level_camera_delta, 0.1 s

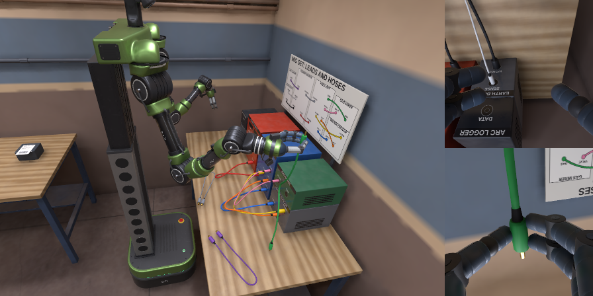R 294 426 689, 93 1 37, -37 0 93, 12, tips 0 -14 144, 12 14 145, -12 15 146. L -21 751 1670, 34 94 1, -1 0 100, 60, tips 0 39 137, 12 -38 138, -12 -38 138. Base. Camera 1061, 2 56 83, 100 -4 0

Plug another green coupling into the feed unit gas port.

R499510500499499500488t500509497i500493498m500492498 L500500500500500500499t500499500i500501500m500501500 B500500500
